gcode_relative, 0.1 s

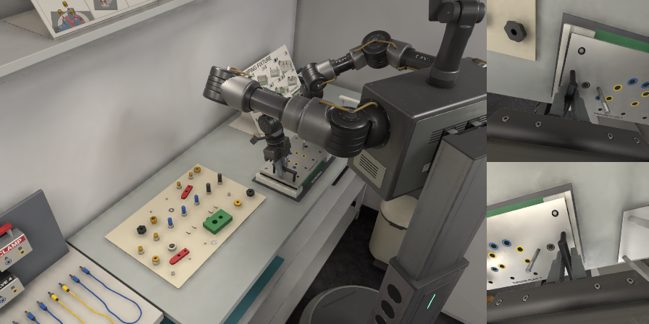R 530 9 88, -12 -8 -99, 50 -87 1, 13. L 406 224 83, -22 -13 -97, 50 -87 1, 13. Base. Camera -552 832 1043, 70 -33 -63, -43 -90 0

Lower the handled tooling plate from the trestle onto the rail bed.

T1 G91 G1 X0.1 Y0.3 Z-3.9 A0.0 B0.0 C0.0 S0.1
T2 G91 G1 X0.0 Y-0.1 Z-3.8 A0.0 B0.0 C0.0 S0.4
